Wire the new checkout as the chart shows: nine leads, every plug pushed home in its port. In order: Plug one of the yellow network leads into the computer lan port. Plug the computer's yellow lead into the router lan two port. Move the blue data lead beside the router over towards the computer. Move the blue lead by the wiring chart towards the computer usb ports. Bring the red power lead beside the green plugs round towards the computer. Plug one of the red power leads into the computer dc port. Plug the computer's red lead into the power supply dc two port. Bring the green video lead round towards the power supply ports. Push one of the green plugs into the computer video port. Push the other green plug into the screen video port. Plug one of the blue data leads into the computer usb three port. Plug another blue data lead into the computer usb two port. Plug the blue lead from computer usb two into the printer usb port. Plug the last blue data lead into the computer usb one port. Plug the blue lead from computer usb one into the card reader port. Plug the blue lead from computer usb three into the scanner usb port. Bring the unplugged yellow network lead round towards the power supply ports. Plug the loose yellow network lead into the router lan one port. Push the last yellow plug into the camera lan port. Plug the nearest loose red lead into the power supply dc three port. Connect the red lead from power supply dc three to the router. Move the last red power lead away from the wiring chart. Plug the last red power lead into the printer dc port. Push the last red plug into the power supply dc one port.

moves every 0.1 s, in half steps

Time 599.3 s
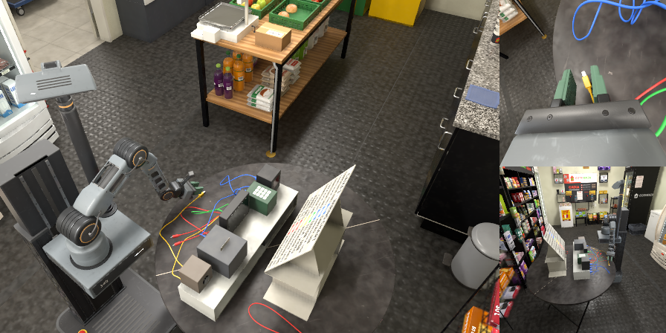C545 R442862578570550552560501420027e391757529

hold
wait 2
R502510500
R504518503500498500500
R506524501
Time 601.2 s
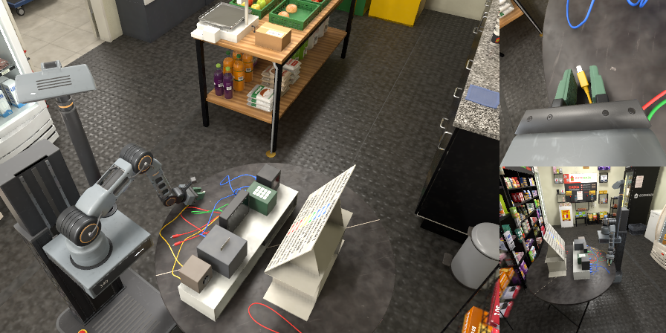C545 R444872579570550552560499420025e394767531

hold
hold
hold
hold
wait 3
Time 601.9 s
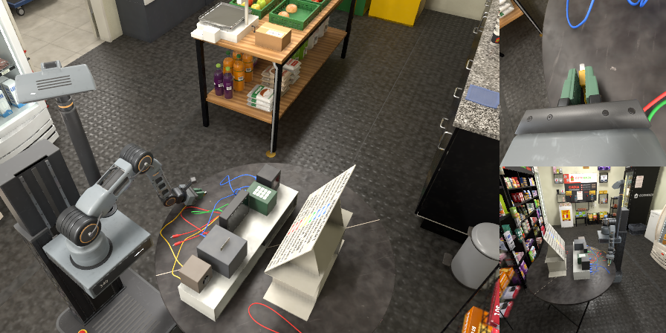C545 R444872579570550552560499420012e394767531

R499486496500502500500
R499470492500504500500
R499456492500506500500
R500448490500510500500
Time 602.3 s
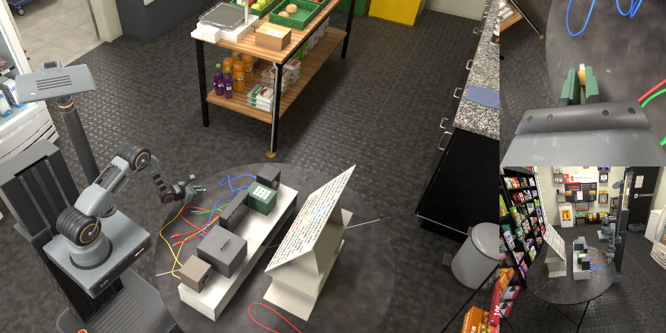C545 R444865577571550549557499418012e393762530

R499442482498514500500
R497440471494516499500
R493446456488518500500
R489458443482518499500
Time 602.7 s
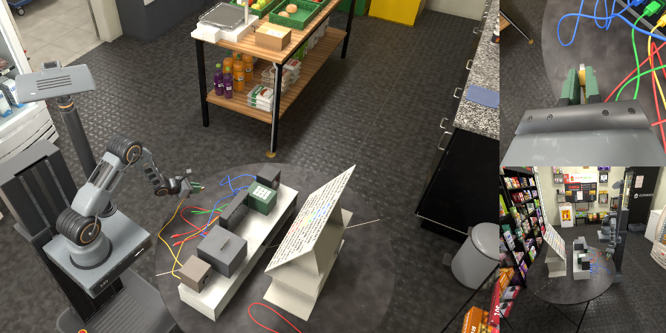C545 R442853569577552537547494412012e388749526

R486466437478520498500
R486470435476522498500
R484472435474522498500
R484472435474520498500
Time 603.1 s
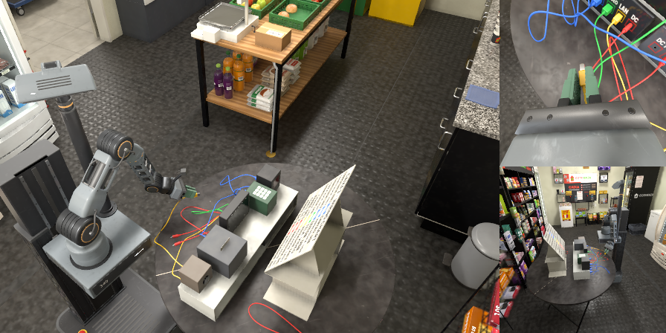C545 R439846555582556515532477408012e382740521

R484470435476520498500
R485470433476522498500
R483470432476522498500
R482470434476522498500
